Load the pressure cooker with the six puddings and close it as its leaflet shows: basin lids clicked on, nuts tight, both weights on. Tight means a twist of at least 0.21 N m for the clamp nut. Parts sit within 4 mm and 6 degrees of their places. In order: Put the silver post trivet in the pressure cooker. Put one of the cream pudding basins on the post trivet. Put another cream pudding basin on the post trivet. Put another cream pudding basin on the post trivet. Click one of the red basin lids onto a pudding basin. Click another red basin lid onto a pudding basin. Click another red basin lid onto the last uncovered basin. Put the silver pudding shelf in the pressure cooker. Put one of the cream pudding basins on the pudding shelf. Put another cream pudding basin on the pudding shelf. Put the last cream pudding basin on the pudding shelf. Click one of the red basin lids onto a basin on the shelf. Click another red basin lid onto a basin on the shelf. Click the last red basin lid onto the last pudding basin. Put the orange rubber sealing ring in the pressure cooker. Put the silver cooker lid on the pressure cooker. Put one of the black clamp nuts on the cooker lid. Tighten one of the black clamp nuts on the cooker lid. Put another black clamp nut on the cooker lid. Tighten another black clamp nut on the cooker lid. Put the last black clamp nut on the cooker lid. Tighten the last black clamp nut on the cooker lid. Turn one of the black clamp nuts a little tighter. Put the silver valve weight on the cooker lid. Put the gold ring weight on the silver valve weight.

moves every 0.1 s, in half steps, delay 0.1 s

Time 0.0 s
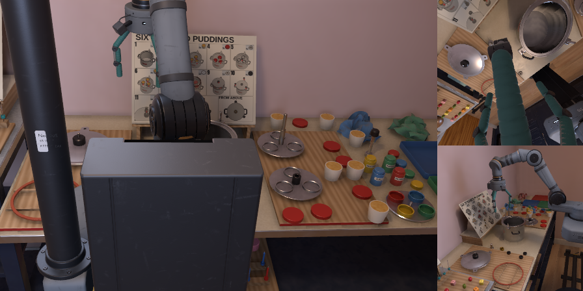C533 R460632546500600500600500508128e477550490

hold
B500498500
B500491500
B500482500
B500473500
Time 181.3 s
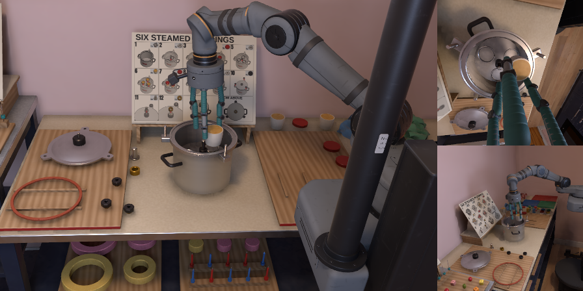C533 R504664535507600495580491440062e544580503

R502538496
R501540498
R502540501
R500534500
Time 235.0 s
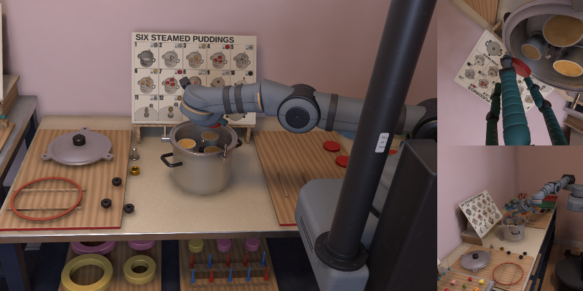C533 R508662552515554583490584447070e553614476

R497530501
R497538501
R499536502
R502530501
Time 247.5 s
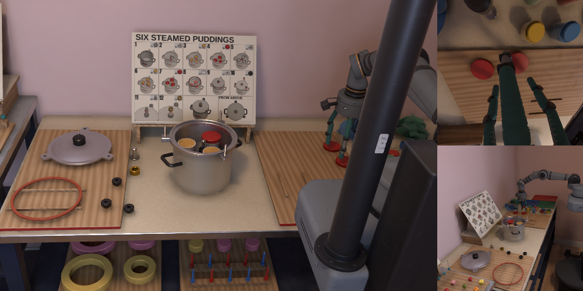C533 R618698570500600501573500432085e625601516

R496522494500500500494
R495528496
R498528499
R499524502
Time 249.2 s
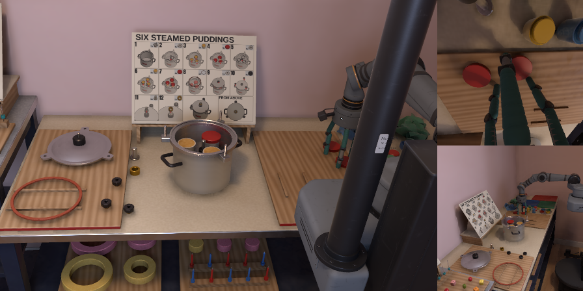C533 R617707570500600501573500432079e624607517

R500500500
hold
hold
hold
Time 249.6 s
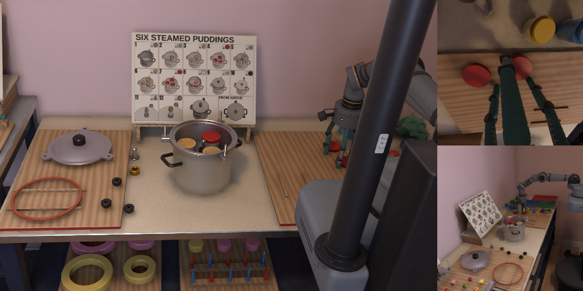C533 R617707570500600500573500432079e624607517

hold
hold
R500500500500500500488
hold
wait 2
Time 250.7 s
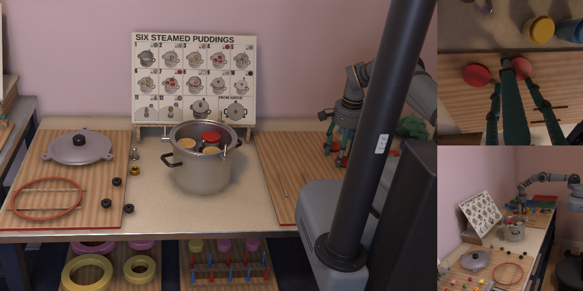C533 R617707569500600500573500432070e624607517

R496458498
R493454497
R487446494
R481436493
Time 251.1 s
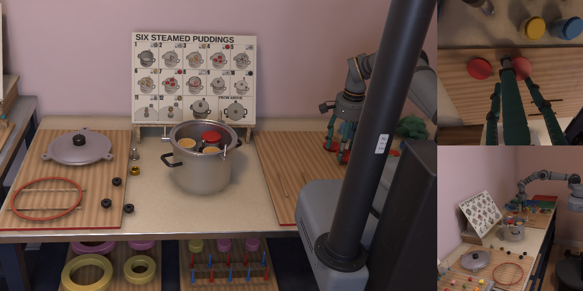C533 R616698569500600501573501432070e624601515

R477426491
R476420491
R473418491
R473420491e486458487
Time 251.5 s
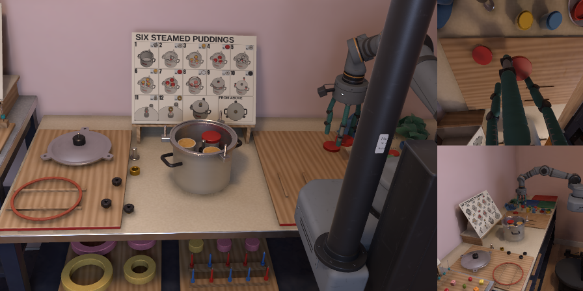C533 R612682567500600501573501432070e622590512

R468424489
R459430485
R446440483498502499500
R436450480498504499500
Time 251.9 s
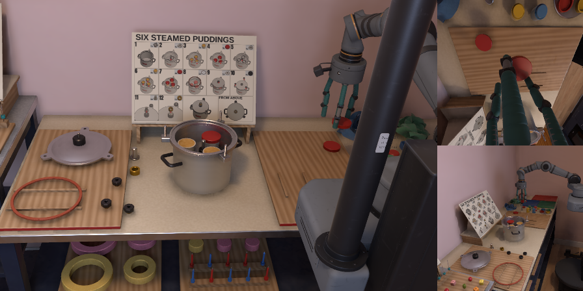C533 R604665565500600501573501432070e618580508

R429464477498504499500
R424476474498506499500
R417486474500508500500
R416494475500506500500e453504491
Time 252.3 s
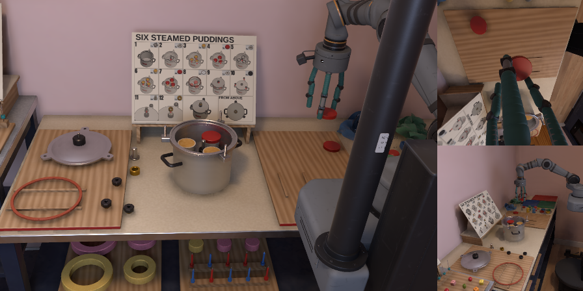C533 R589657560500600500570500429070e610575505

R415498475500506500500
R415498475499506502500
R412498476499506502500
R415502475500506500500
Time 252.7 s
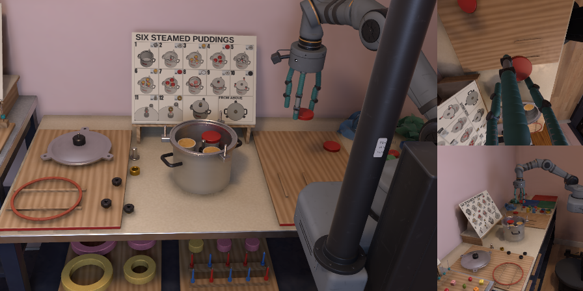C533 R570656555500600501567500425070e599575503

R415504473500506500500
R418504472500506500500e451516496
R423502472500506500500
R424500473499506502500
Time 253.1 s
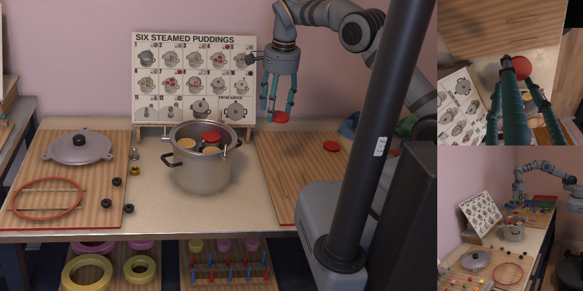C533 R551656549501600500563500422070e587577503

R420500473499506502500
R417500474500506500500
R415502473502506501500
R415502473502506501500
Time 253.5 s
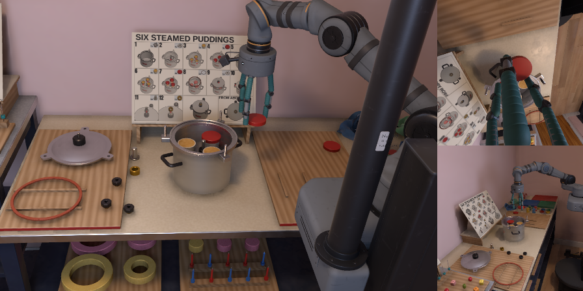C533 R533656543501600500559500419070e575579502

R417500474500506500500
R422502478500506500500
R430510480500506500500e447526495
R440518482501504503500
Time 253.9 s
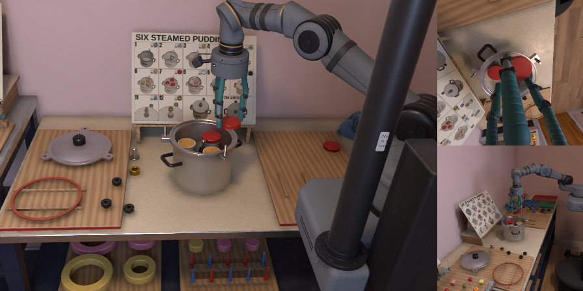C533 R515657538501600500555500416070e561582502

R463532489
R485540495502502501500
R496536498
R499524502
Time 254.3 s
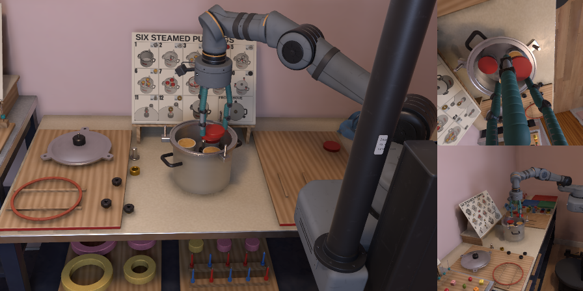C533 R506663535501600500553500415070e554588501

R500512500
hold
hold
hold
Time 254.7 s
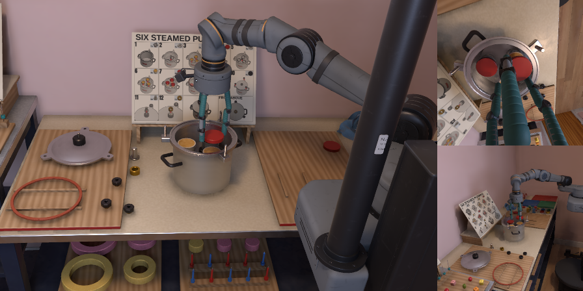C533 R506666535500600501552501415070e554590501

R500514500
R500530500
R500538500
R500536500
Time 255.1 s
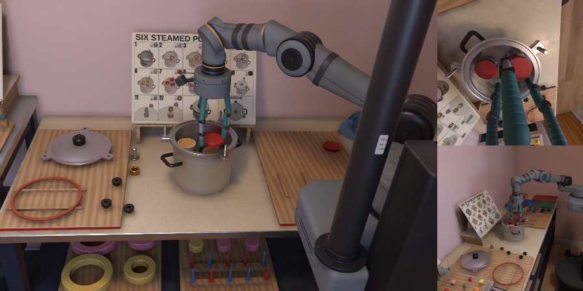C533 R506671535500600501552500415070e554592501

R500530500
R500524500
hold
R500504500
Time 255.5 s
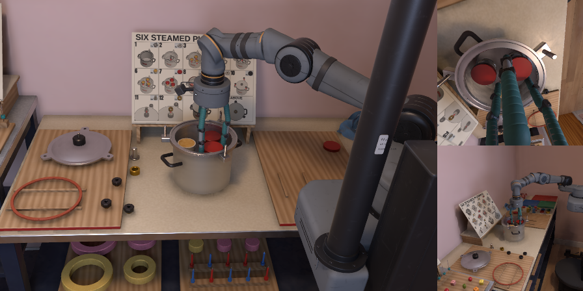C533 R506677535500600501552500415070e554596502

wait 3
R500502500
R500504500
R497504501
R497504501
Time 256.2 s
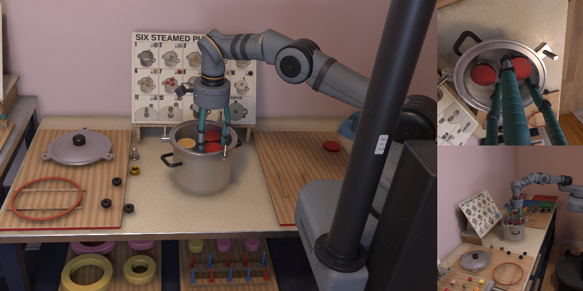C533 R506678535500600501552501415070e554597502

R498504499
R500504500
R500504500
R500506500
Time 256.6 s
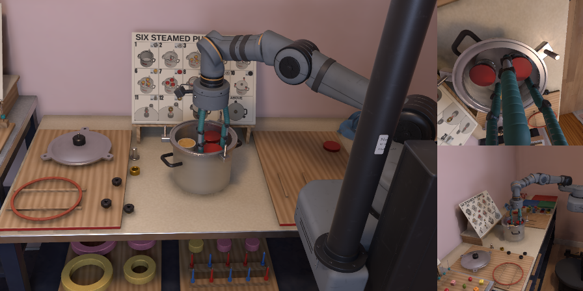C533 R505678535500600501552501415070e554597502

R500506500
R502506501
R501504503
R500506500
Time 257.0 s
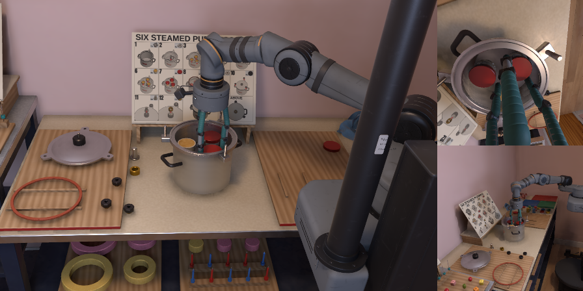C533 R506680535500600501552501415070e554598502

R500506500
R500506500
R500506500
R499500502
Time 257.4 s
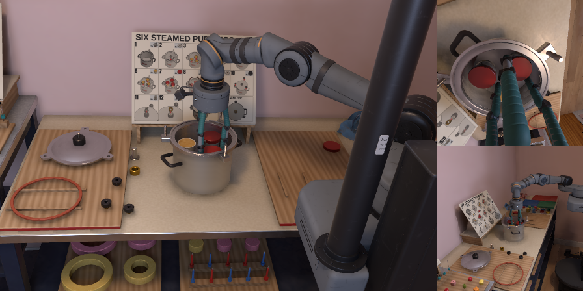C533 R506680535500600501552501415070e554598502

R499500502
hold
hold
hold
hold
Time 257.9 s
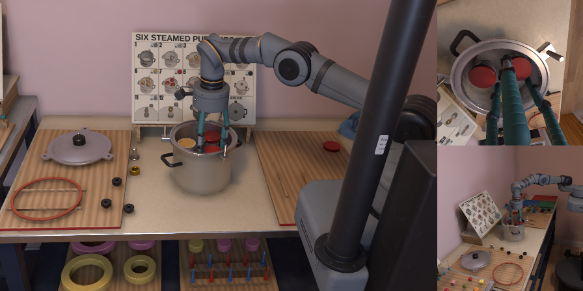C533 R505680535500600501552500415070e554598502

R500498500
R500494500
hold
hold
hold
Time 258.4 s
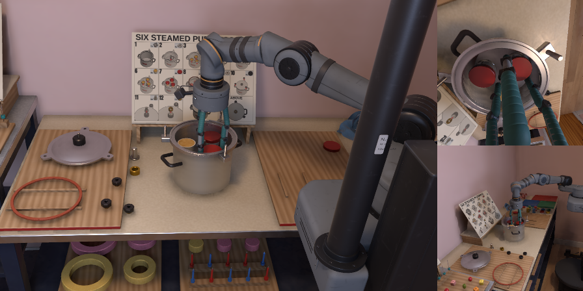C533 R505679535500600501552501415070e554598502

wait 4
R500502500
R500504500
R500504500
hold
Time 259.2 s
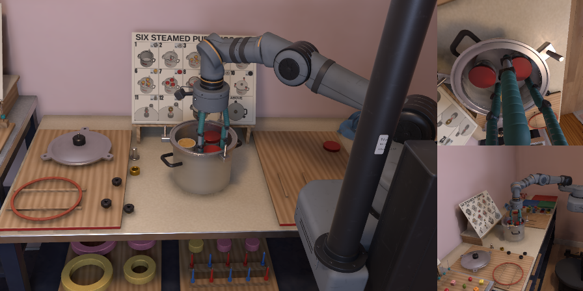C533 R505680535500600501552501415070e554598502

hold
R500500500500500500506
hold
hold
hold
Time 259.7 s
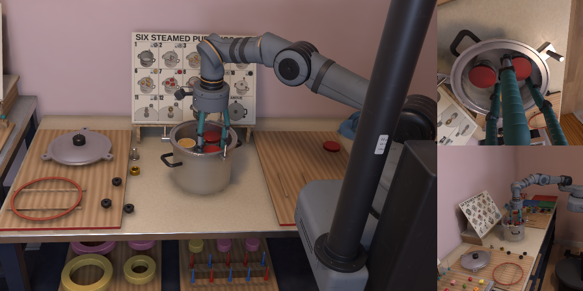C533 R505680535500600501552501415075e554598502

hold
hold
R501488498
R501474498
R501460498
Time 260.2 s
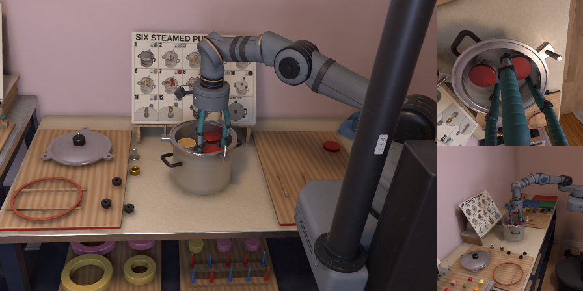C533 R506678535500600501552501415076e554598502

R498452499
R498452499
R498458499
R500474500
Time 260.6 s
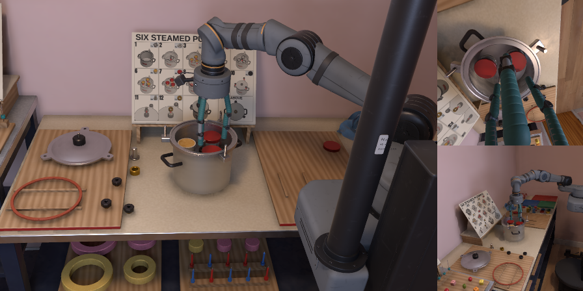C533 R505668535500600501552501415076e554591501

hold
hold
hold
R500484500
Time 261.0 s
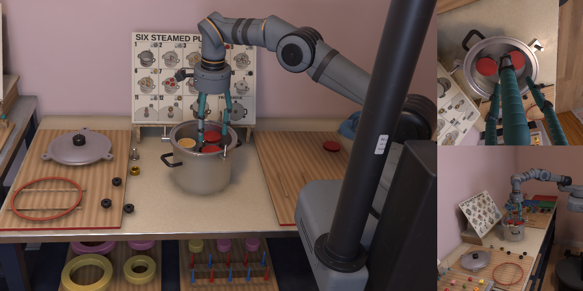C533 R505666535500600501552501415076e554589501

R503464504500500500509
R514450507
R529448514
R551468522
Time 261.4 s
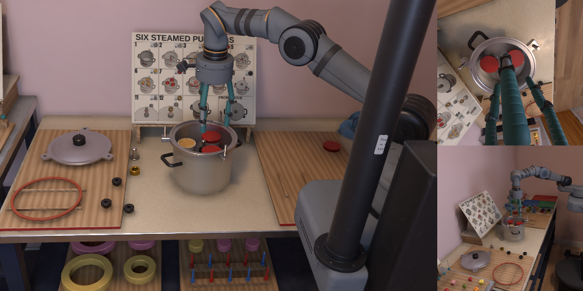C533 R507658536500600501552501415076e555585501

R569492531
R580502536
R579500538e557496514
R578502535
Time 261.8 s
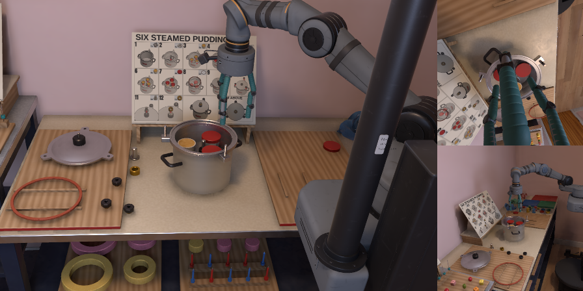C533 R523655543500600501552501415085e566581503

R579506534
R578508535
R575510538
R575514538
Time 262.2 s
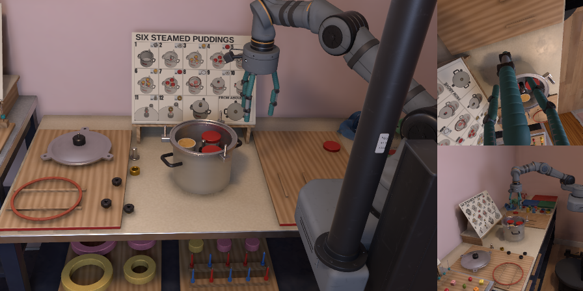C533 R540657551500600501553501415085e578580505

R576516536
R576520536
R574522535500502500500e542516518
R571524536
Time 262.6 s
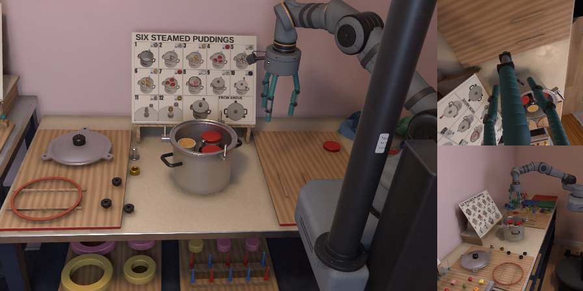C533 R557661558500600501552500415085e588580509

R571524536500502500500
R571524536
R571526536500502500500
R571526536
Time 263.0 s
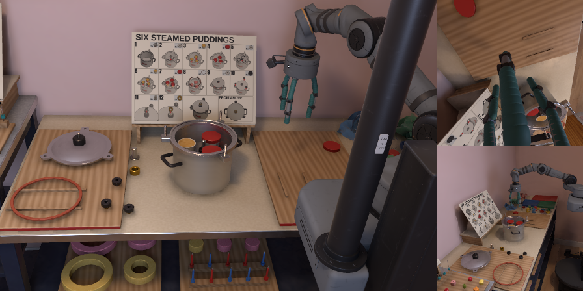C533 R573666566500600500551500414085e597584513

R570526538
R571524536501502498500
R572524535
R574524535502502501500e541528522
